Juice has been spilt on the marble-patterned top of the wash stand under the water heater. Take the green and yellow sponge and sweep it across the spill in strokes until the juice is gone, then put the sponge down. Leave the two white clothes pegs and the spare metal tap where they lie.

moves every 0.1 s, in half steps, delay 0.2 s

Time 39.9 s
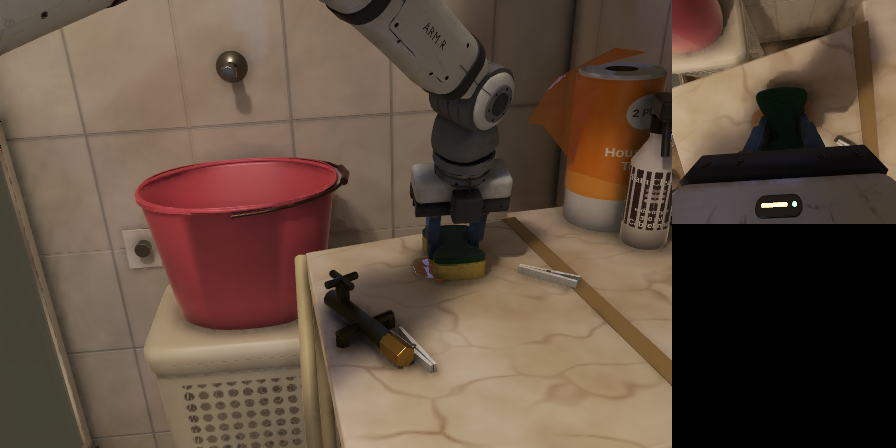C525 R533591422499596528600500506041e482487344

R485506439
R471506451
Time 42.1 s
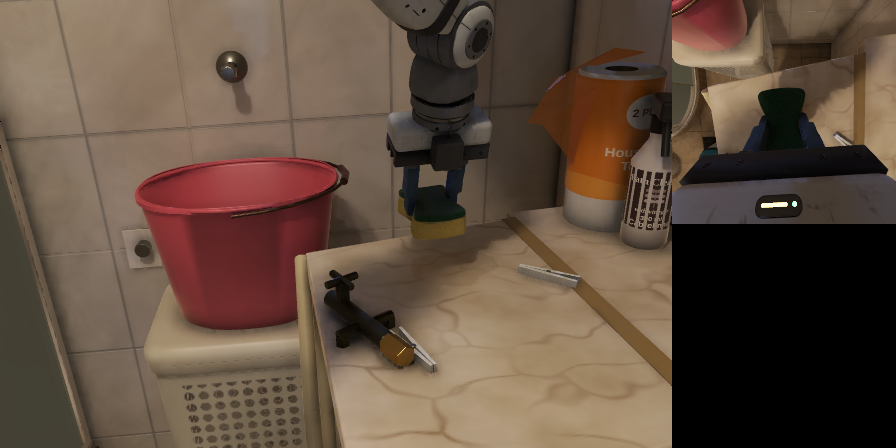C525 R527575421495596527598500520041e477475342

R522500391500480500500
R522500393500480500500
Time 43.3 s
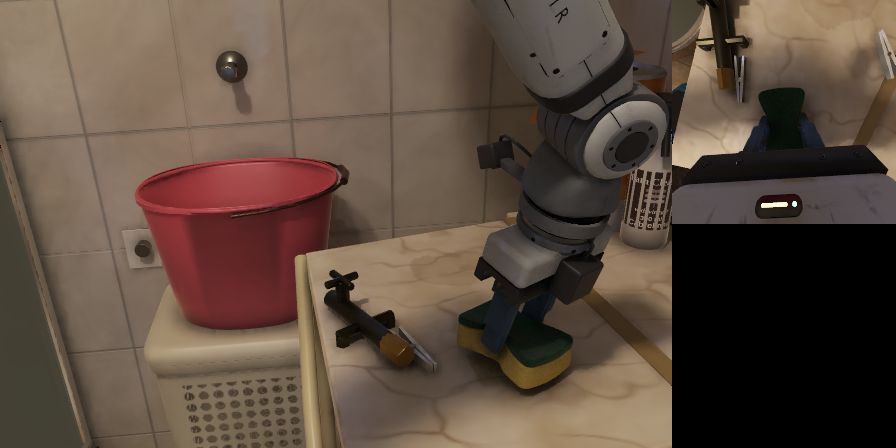C525 R538589372484596523583500556041e491469320

hold
hold
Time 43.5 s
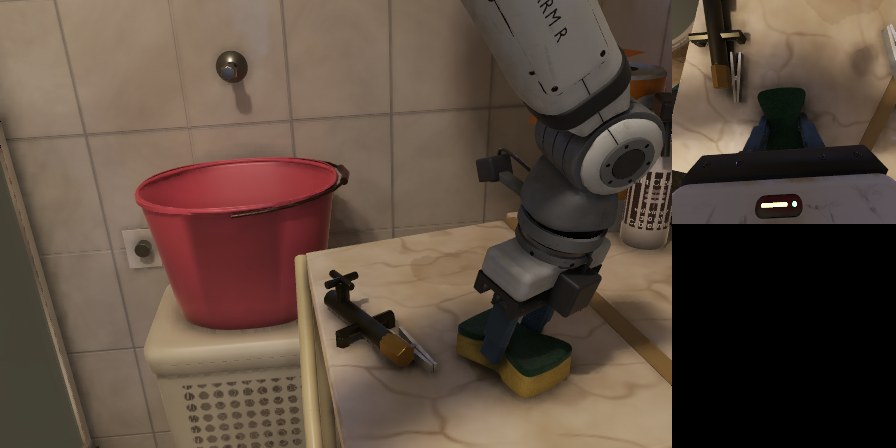C525 R538590371485596523583500556041e492469321

R500504500500500500540
R500504500500500500540
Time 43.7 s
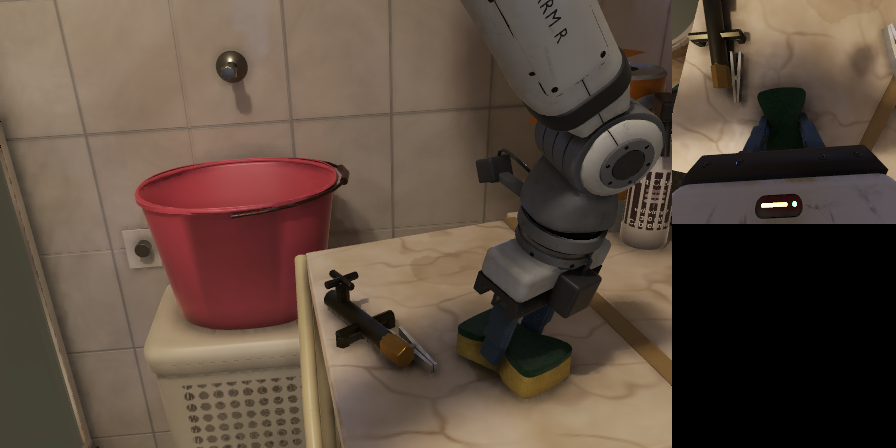C525 R538590371485596523583500556041e492469321

R500504500500500500540
R500504500500500500540
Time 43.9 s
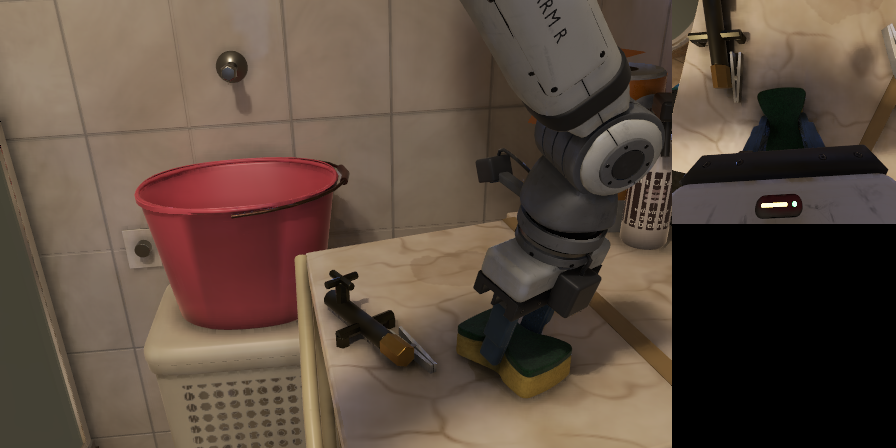C525 R538590371485596523583500556050e492470321

R499502498500500500529
R499502498
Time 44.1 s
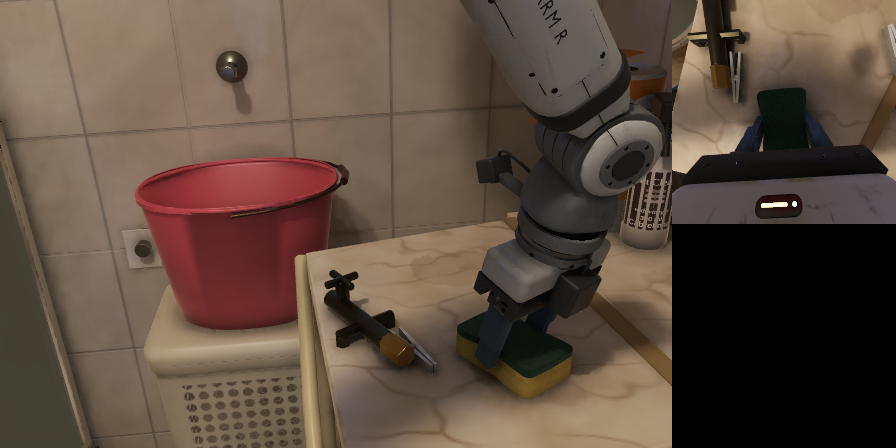C525 R538591372485596523583500556064e492470321

hold
hold
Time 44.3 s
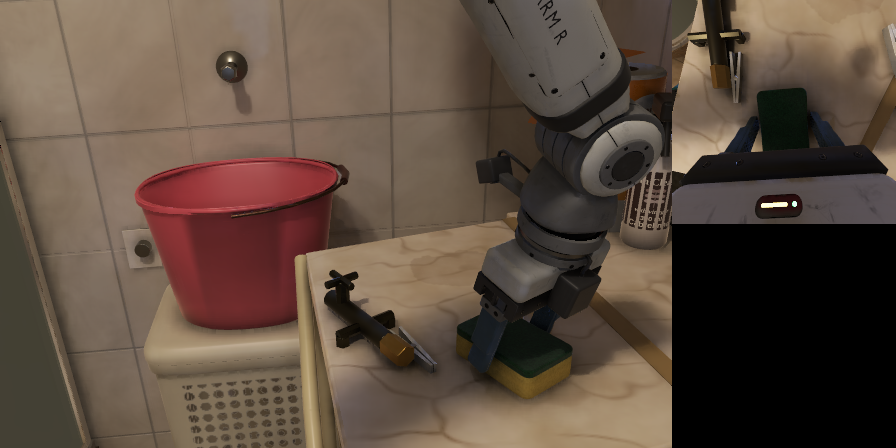C525 R538590371484596523583500556082e492470321

R500498500
R500482500
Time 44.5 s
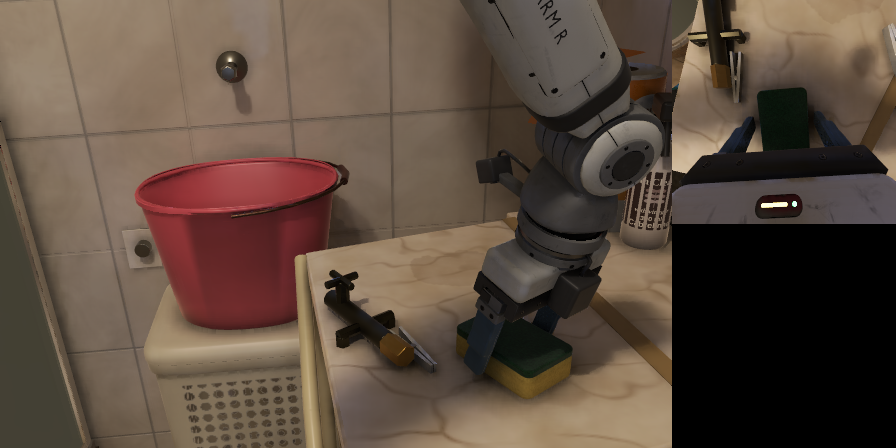C525 R538590371484596523583500556084e492470321

R499460498
R499436498
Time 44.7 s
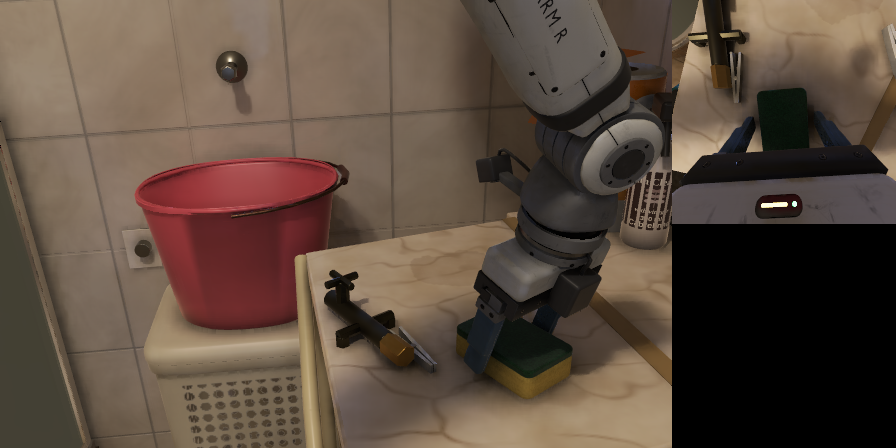C525 R538589372484596523583500556084e491469321

R499422498500500500526
R500414500
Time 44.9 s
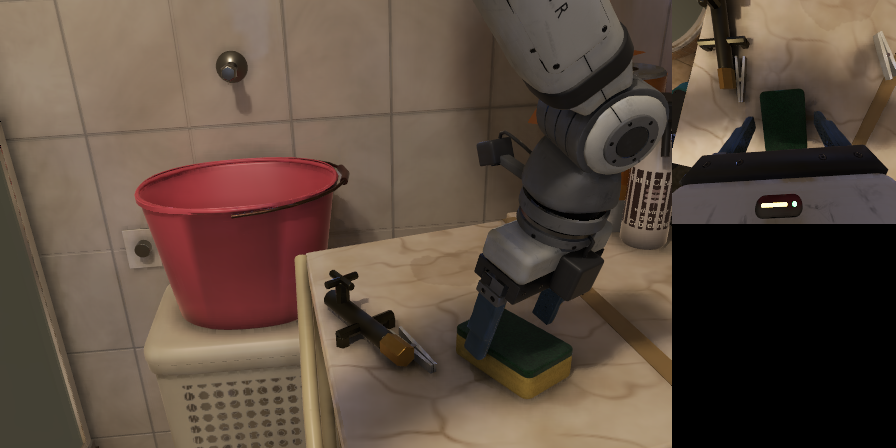C525 R538583371485596523583500556084e489465319

R498418501
R500430500
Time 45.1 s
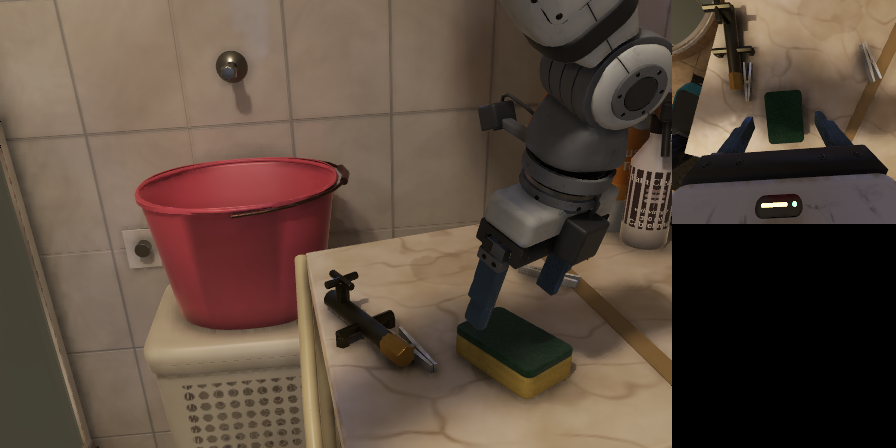C525 R538573371485596523583500556096e486460317

R499448498
R499474498
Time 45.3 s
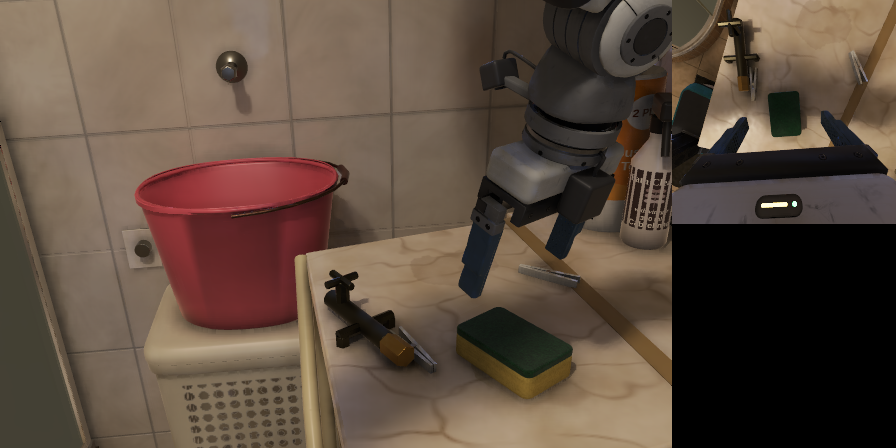C525 R538565372485596523583500556110e484456316

R499494498
hold
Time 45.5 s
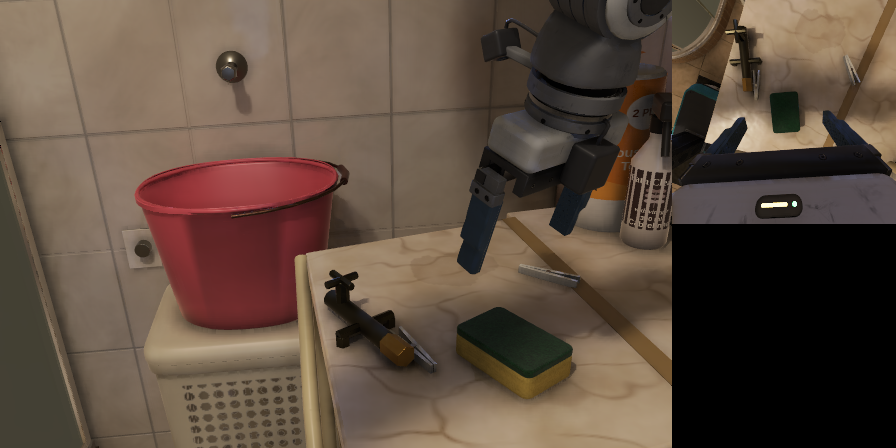C525 R538562371485596523583500556110e482454315

hold
R500502500
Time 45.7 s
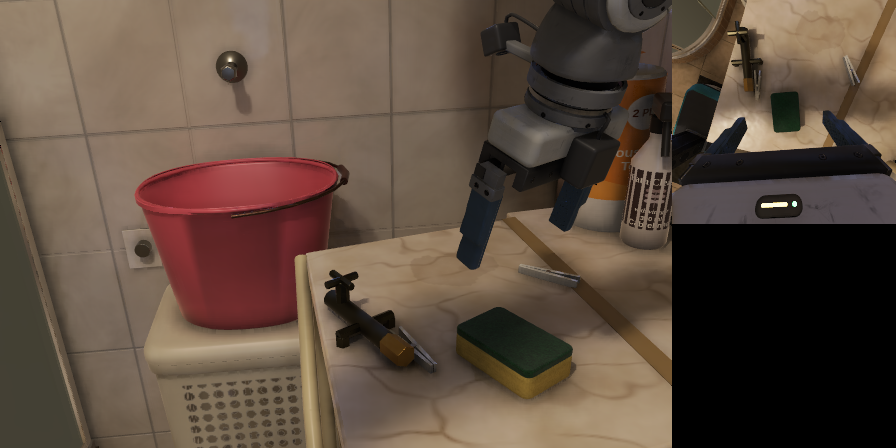C525 R538562371484596523583500556110e482454315

hold
R500504500
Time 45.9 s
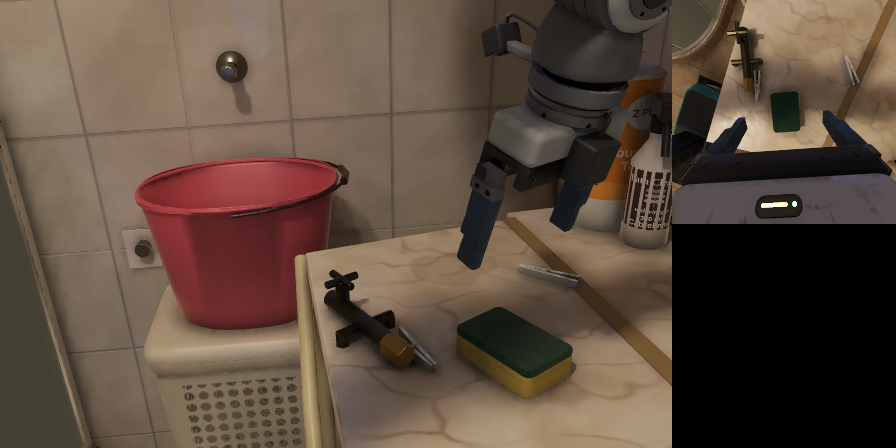C525 R538562371484596523583500556110e482454315

hold
hold
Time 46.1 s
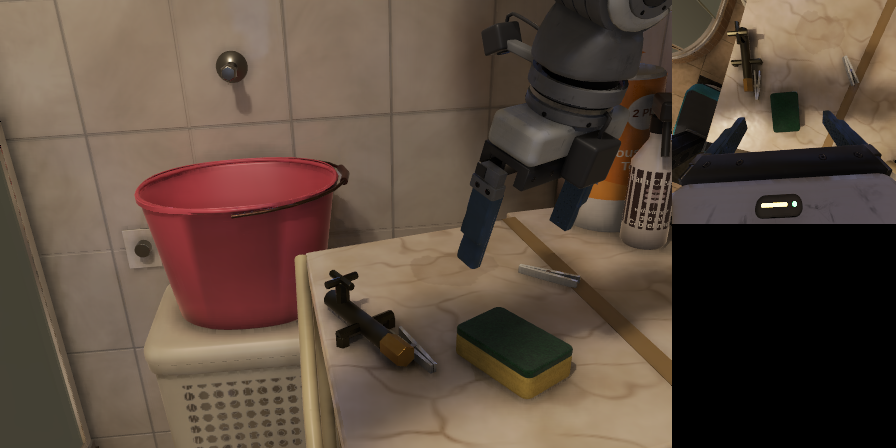C525 R538562371484596523583500556110e482455315

hold
hold
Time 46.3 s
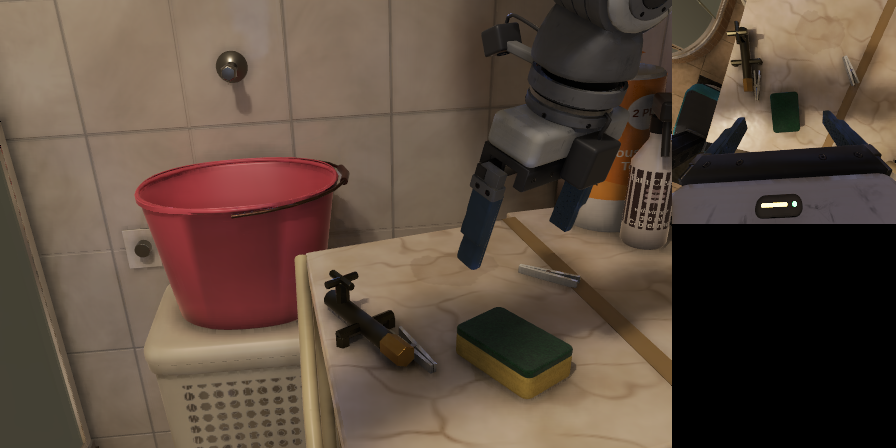C525 R538562371484596523583500556110e482455315

hold
hold
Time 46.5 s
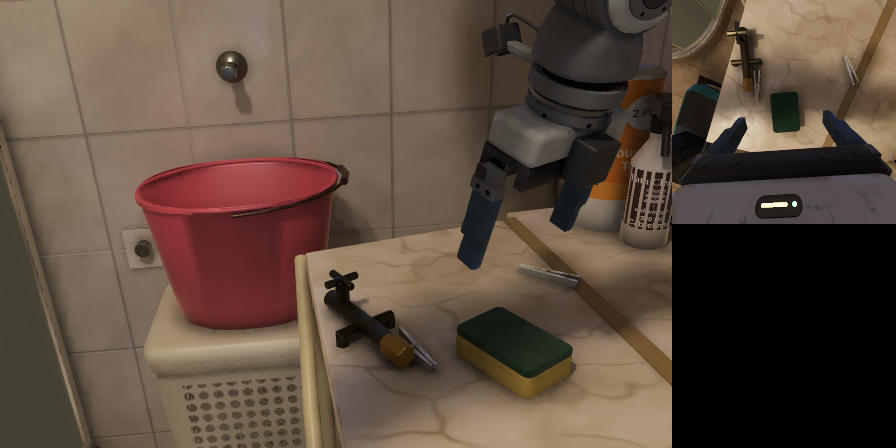C525 R538562371484596523583500556110e482455315

hold
hold
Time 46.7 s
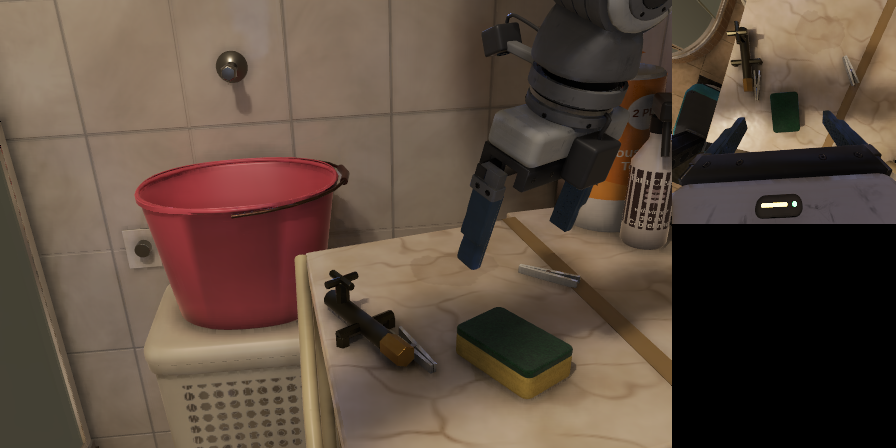C525 R538562371484596523583500556110e482455315

hold
hold
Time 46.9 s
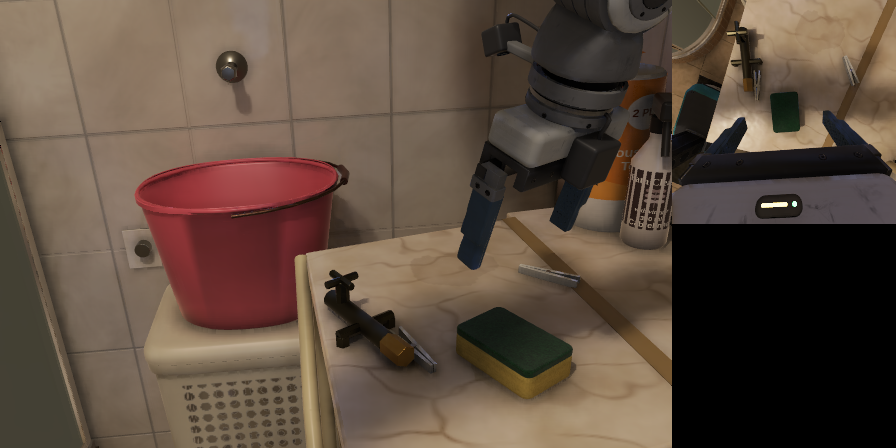C525 R538562371484596523583500556110e482455315

hold
hold
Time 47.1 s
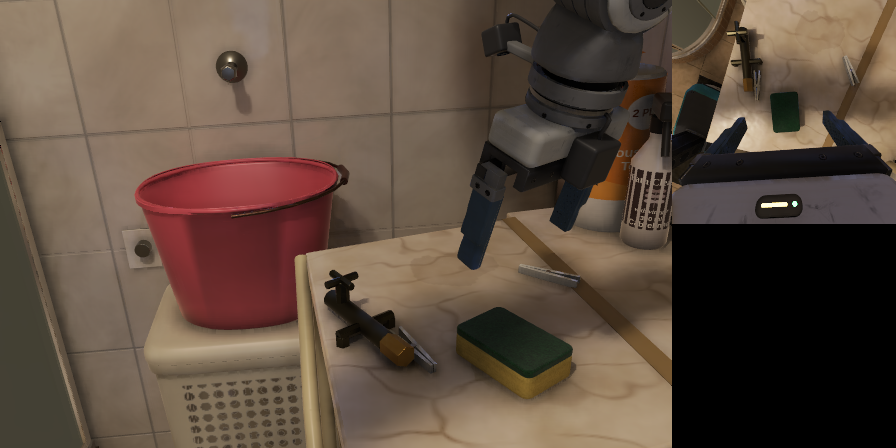C525 R538562371484596523583500556110e482455315

hold
hold
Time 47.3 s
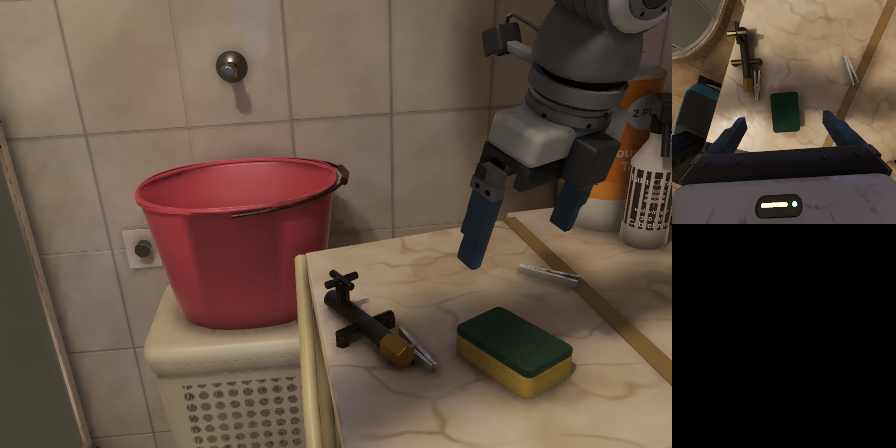C525 R538562371484596523583500556110e482455315

hold
hold
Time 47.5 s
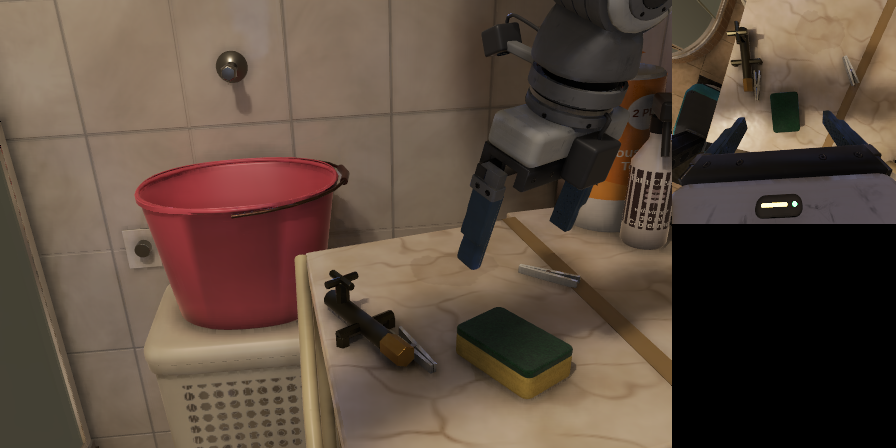C525 R538562371484596523583500556110e482455315

done
